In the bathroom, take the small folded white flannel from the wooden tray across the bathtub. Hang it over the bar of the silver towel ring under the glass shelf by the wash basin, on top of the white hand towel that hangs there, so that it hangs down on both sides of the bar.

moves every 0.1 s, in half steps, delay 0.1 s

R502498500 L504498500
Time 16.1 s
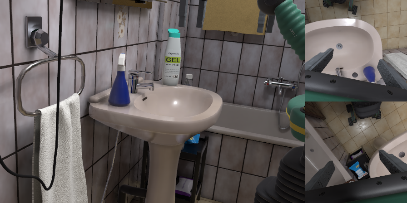C516 R628511615500600500437500422110e691462573 L534509542500600500437500422110e594482512

R507504509500496500500 L502498486500498500500
R513514523500490500500 L498498468500492500500
R521528542500484500500 L493496440500486500500
R529542561500476500500 L490496417500480500500
R535550572500472500500 L493496404500478502500
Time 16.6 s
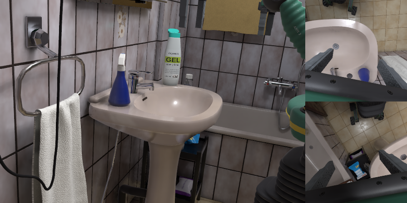C516 R631515621500600500444500417110e691463574 L533510534500600500443500418110e596478508

R535550574500470502500 L496496400500476502500
R535550574502470502500 L502496399500476500500
R535552574502472500500 L505496401500476500500
R535550576502472500500 L509496402498476500500
R535550576502470500500 L515496402498474500500
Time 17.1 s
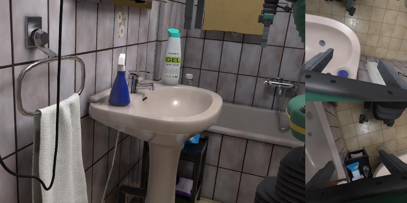C516 R640531643500600499471499404110e688464582 L533510505500600501464501407110e605470495

R535550574502470502500 L518496409498476500500
R535550574502470502500 L517496423498480500500
R532546569502474500500 L515496442498484500500
R527540559502478500500 L513496456500488500500
R520530548502482500500 L509498473
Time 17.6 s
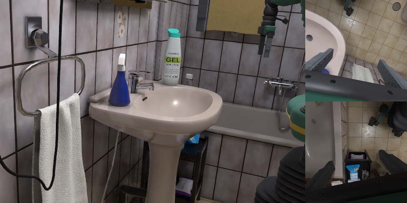C516 R647543660500600499494499400110e685468591 L536509488500600500480500402110e610468490

R516522534502488500500
R510512521502492500500
L502496500
hold
hold
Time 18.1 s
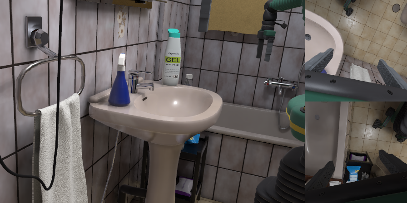C516 R650548666500600500503500400110e683470596 L537509486500600500481500402110e610467489

hold
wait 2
R502496498 L504496500
R504494498
hold
L502496498
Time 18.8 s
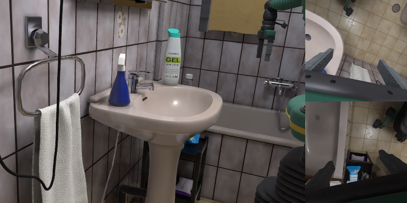C516 R650547666500600500503500400110e683470596 L537509486500600500481500402110e611467489

hold
hold
hold
B504496503
B511489508
B519482513
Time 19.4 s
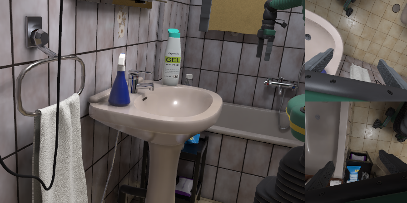C516 R649546667500600500503500400110e683470597 L537509485500600501482501402110e610467490

B525477517
B532471522
B537466526
B542462529
B546459532
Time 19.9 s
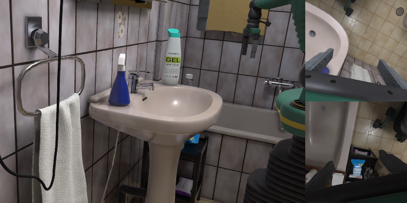C516 R633547686500600500511500401110e674470617 L536509497500600500490500401110e609467505

B549456533
B550455534
B550455535
B549456534
B547457532
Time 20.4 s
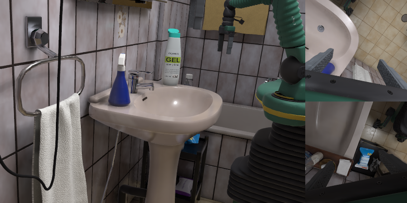C516 R605547714500600500524500403110e654470649 L533509514500600500503500400110e605467530

B544460530
B539464527
B534469524
B528474520
B521480515
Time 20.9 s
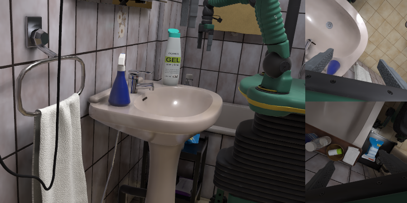C516 R579547734501600500534500406110e635470676 L529509527500600500513500401110e598467552

B514487510
B507494505
hold
hold
hold
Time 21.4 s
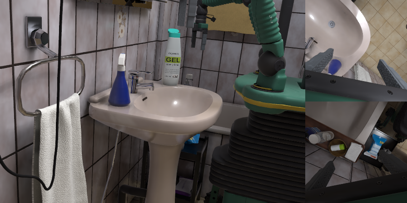C516 R573547738500600500536500407110e628470683 L528509529500600500516500401110e595467558

hold
hold
hold
hold
R494518499500494500495
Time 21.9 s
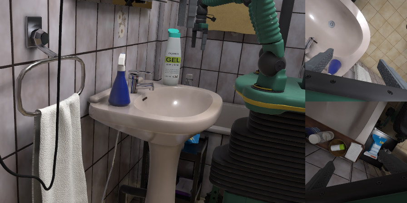C516 R573547738500600500536500407110e628470683 L528509530500600500516500401110e596467558

R484542502500486500486
R472568503500478500500
R464586504500472500477
R462594502500470502500
R462596502500470502482
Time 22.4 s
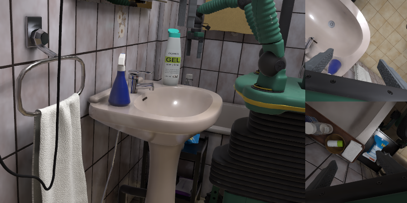C516 R566563738501600500552499414089e623474687 L528509530500600500516500401110e596467558

R462596502500468502500
R460596503500468502491
R460596503502468502500
R460596505502470502491
R460596503500470502500
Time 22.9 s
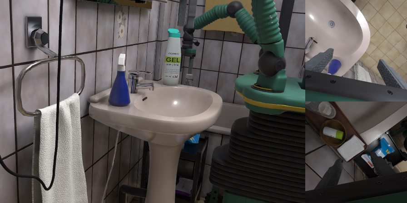C516 R556589739501600500574499433062e612485694 L528509530500600500516500401110e596467558

R460596505500468502491
R460596505500468504500
R460594505502470504491
R464592504502470502500
R468592502500470502500
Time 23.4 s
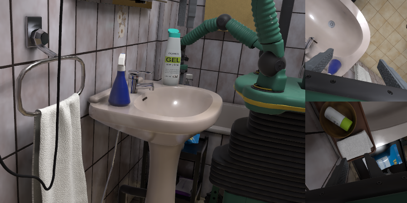C516 R545615740501600500590499456042e601503702 L528509530500600500516500401110e596467558

R474590503500482502500
R480586504502494502500
R484582504
R490578503
R492568503
